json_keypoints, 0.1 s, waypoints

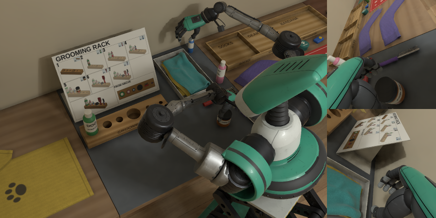R 689 -286 161, 28 6 -96, 51 83 20, 40, tips 15 20 124, 21 74 125, 4 74 125, -13 74 122, -28 76 109. L 313 -123 79, 0 0 -100, -4 100 0, 86, tips 15 4 124, 21 -97 125, 4 -97 126, -13 -98 122, -27 -96 106. Base. Camera -115 798 1272, 41 -48 -77, -74 -67 3
{"right": {"points": [656.0, -293.9, 276.3, 674.2, -311.0, 155.2, 704.6, -261.3, 167.4], "thumb": [14.5, 19.6, 124.4], "index": [21.1, 74.1, 125.2], "middle": [3.9, 74.3, 125.5], "ring": [-12.6, 74.5, 122.0], "little": [-27.7, 76.4, 109.4]}, "left": {"points": [313.9, -123.4, 198.7, 311.2, -70.0, 78.9, 315.7, -175.7, 78.4], "thumb": [14.5, 3.6, 124.1], "index": [21.1, -97.5, 125.5], "middle": [4.2, -96.9, 125.5], "ring": [-12.7, -97.5, 121.9], "little": [-27.3, -96.1, 106.5]}, "base": [0.0, 0.0, 0.000]}

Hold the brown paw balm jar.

{"right": {"points": [655.5, -294.4, 276.6, 674.2, -310.7, 155.6, 703.8, -261.5, 167.8], "thumb": [14.8, 20.0, 124.4], "index": [21.1, 73.9, 125.2], "middle": [4.0, 74.3, 125.4], "ring": [-12.6, 73.7, 122.0], "little": [-27.7, 75.6, 109.4]}, "left": {"points": [314.4, -122.8, 183.5, 312.2, -69.8, 63.7, 316.7, -175.0, 63.4], "index": [21.1, -96.8, 125.5], "ring": [-12.6, -97.1, 121.9], "little": [-28.2, -97.7, 105.9]}, "base": [0.1, -0.4, 0.000]}
